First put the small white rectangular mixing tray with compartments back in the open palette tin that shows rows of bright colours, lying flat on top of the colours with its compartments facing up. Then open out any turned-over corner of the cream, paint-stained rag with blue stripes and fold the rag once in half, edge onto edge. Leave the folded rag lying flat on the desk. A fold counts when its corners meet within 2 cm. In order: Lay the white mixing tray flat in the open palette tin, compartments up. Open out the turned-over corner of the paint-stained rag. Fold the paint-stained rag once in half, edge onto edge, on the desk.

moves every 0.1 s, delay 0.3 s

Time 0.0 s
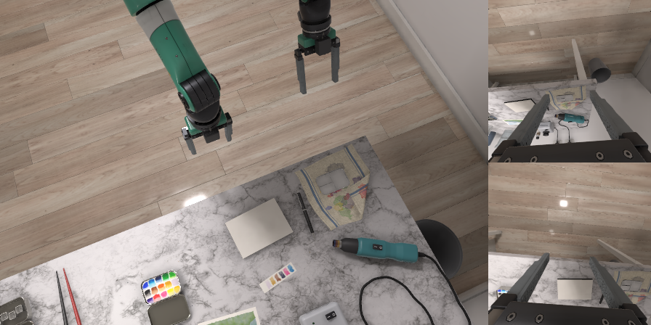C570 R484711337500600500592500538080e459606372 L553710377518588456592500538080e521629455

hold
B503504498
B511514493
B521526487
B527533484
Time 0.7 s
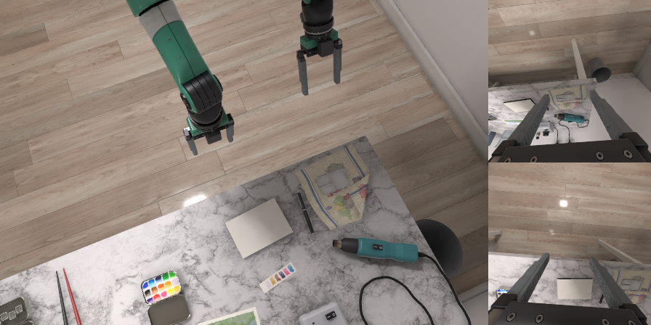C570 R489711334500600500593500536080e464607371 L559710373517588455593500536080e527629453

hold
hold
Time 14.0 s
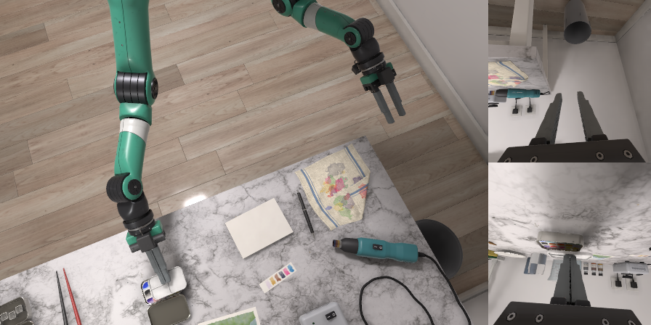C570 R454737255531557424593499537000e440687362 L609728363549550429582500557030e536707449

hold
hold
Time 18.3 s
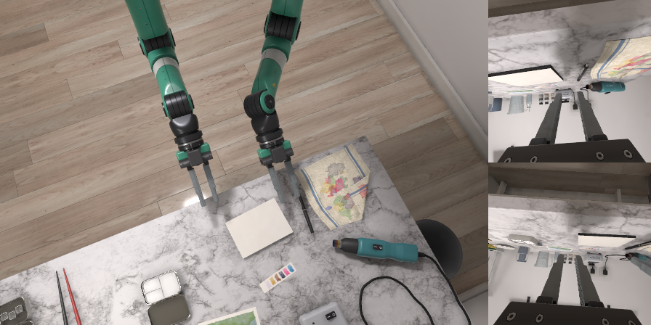C570 R483728304529550418594501533023e445707411 L533733307532548418593500536030e529700416

B499504501
B499515503
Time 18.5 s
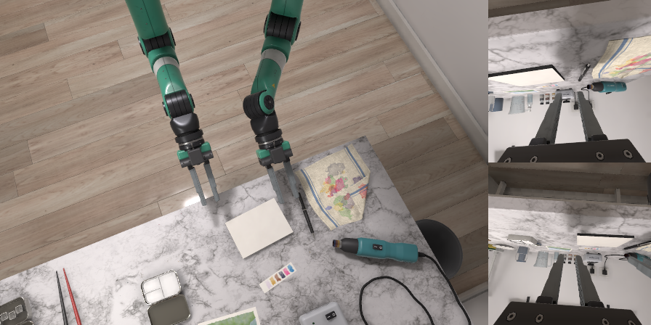C570 R483728304529550418594501533023e445707411 L533733307531548418593500536030e529700416

B498531506
B498547508
B498557510
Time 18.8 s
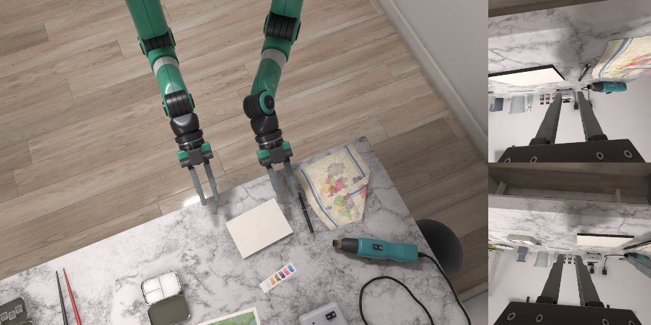C570 R484728304529550419594501534023e447707412 L533732307531548418593500536030e531700417

B498561511
B498557511
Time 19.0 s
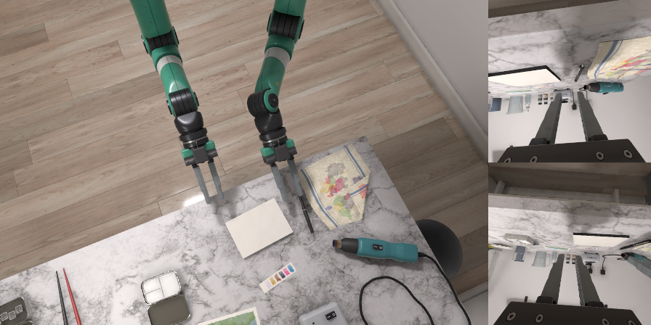C570 R491728307530550419594501535023e455707414 L541732310532548418593500537030e539700421

B499548509
B499533506
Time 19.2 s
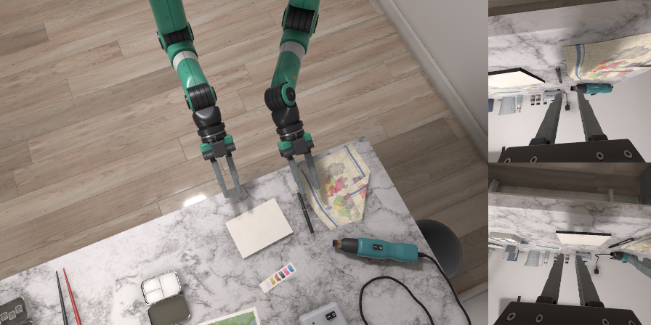C570 R508728313531550419593500536023e466707418 L557733317534548419592500538030e550700426

B500516503
hold
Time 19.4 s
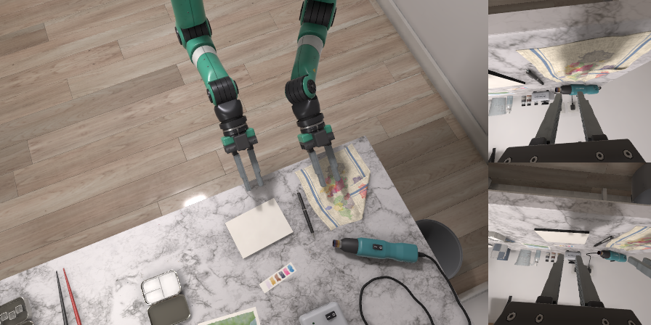C570 R517728316532550420593500537023e476707422 L567733321535548419592499539030e560700431

hold
L499500499
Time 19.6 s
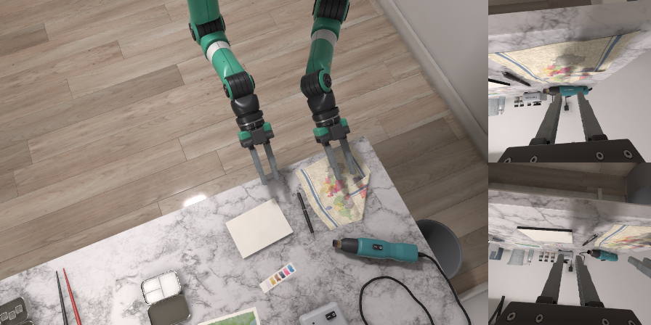C570 R525728319533550420593500538023e481707423 L574733324535548420592499540030e564700433

hold
hold
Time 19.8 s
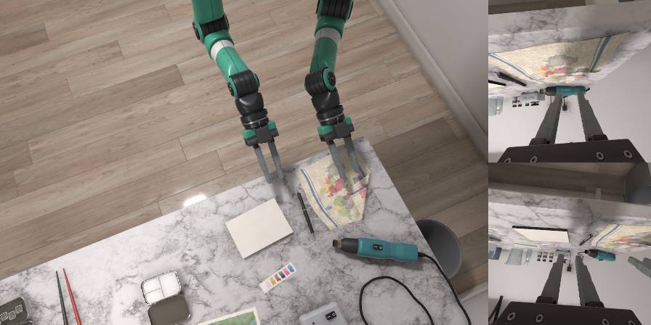C570 R524728318532550420593501538023e480707423 L573733324535548420592500540030e564700433

hold
L505511489505500502500
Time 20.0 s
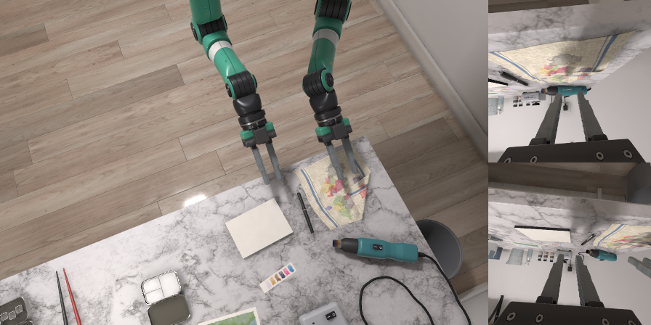C570 R523728318533550420592501538023e480707423 L573733324535548420592500540030e564700432

L511521478509500504500
L513529474512500505500
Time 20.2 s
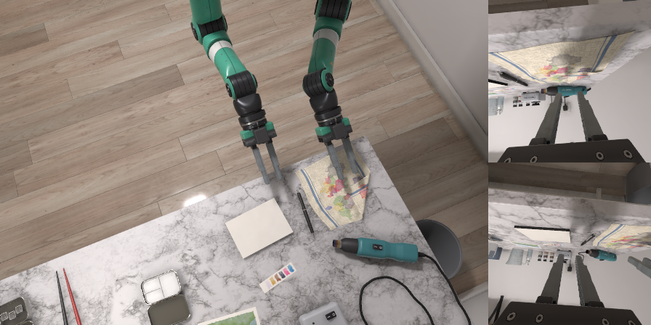C570 R523728318533550420592501538023e480707423 L573733323535548420592500540030e564700432

L512529477511500505500
L507526486509500504500
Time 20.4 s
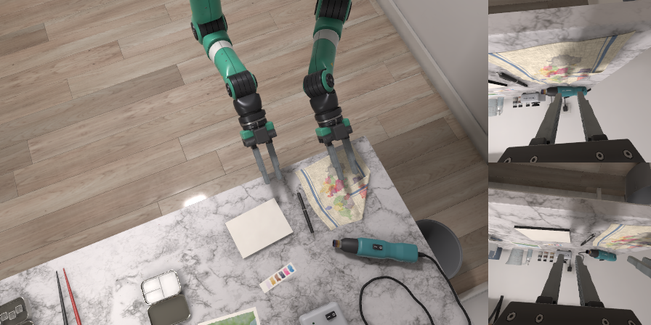C570 R523728319533550420593501538023e480707423 L575736320534553422592499540030e564698429

L504521493506500503492
L502513497
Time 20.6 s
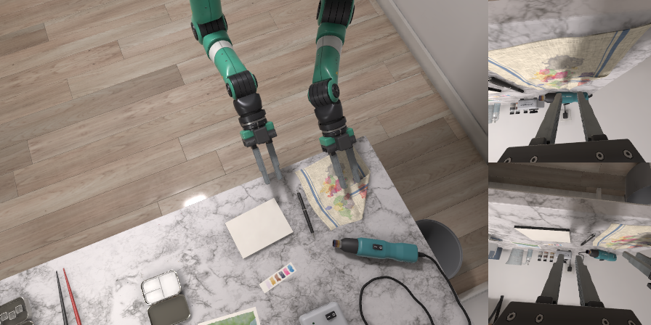C570 R523728318533550420593501538023e480707423 L576739317533557425592499540030e564695423

L502507499502500501488
L502503501
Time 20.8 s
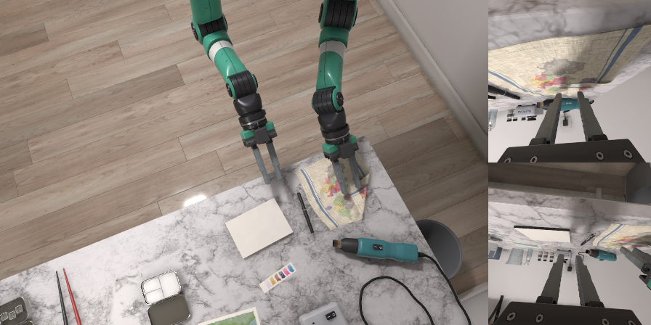C570 R523728318533550420593501538023e480707423 L577744315532561427592500540022e565692419

L502501501500500500493
hold
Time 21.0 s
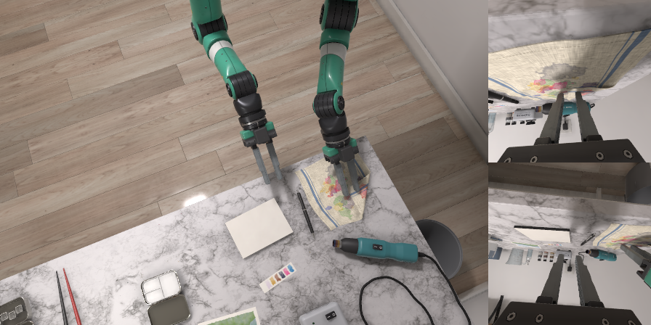C570 R523728318533550420592501538023e480707423 L577745315532561428592500540016e565692418

L502500501500500500495
hold
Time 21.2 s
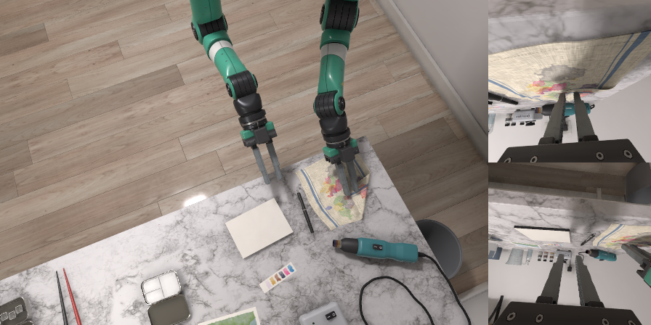C570 R523728318533550420592501538023e480707423 L578745315532562428592500540007e565692418

L502500501
hold
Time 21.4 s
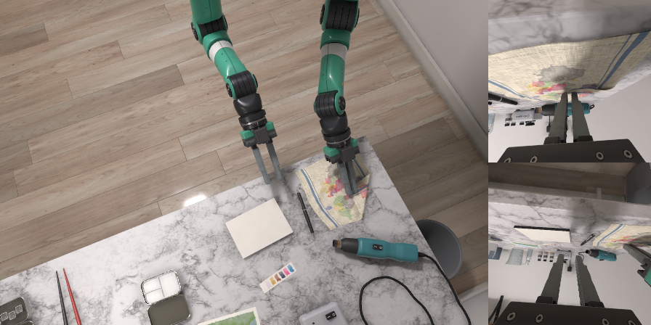C570 R523728318533550420592501538023e480707423 L578745315532561428592500540001e565692419

hold
L501497500
